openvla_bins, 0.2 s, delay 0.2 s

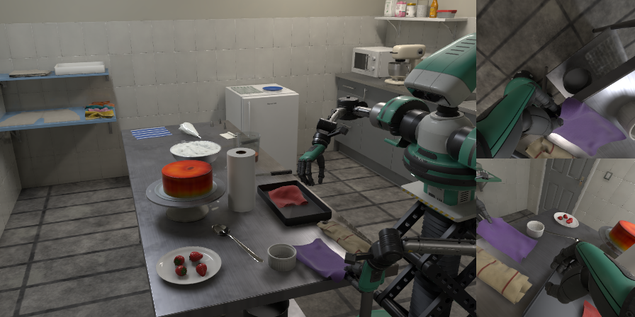R 281 83 1508, 13 99 1, -84 11 -53, 26, tips 15 26 124, 21 67 125, 4 67 125, -12 68 122, -28 70 109. L 314 328 1191, -29 7 95, -14 -99 3, 0, tips 14 -39 125, 23 -51 126, 4 -50 126, -13 -47 122, -28 -49 110. Base. Camera 1594, -1 -94 -34

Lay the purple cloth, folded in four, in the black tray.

128 128 128 128 128 128 69 128 128 128 128 128 128 128 128 128 128 128 128 128 128 128 126 112 130 119 132 126 1 128 128 128 128 128 128 128 128 128 128 128 128 128 128 128 128 128 128
